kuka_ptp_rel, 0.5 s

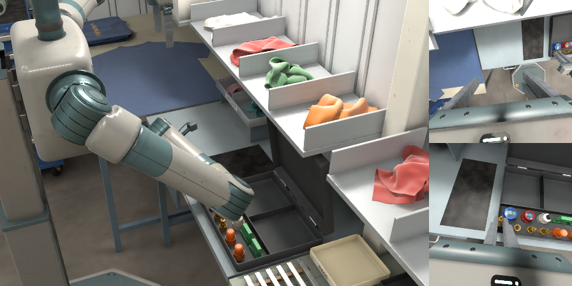R joints 50 16 -99 125 17 -106 103, 434 5 82, 52 0 -86, 1 -100 0, 15. L joints 72 70 -47 125 101 -115 55, 439 407 417, 0 0 -100, 0 -100 0, 128. Torso joints 784. Base. Camera 7 -1286 1191, 28 77 -58, 94 -35 -2

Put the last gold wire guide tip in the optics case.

R: PTP_REL {A1 -1.68, A2 3.99, A3 -13.44, A4 2.18, A5 -23.17, A6 -3.83, A7 4.60}
R: GRIP(9.9)
L: PTP_REL {A1 0.01, A2 0.01, A3 0.01, A4 -0.08, A5 0.00, A6 -0.02, A7 -0.08}
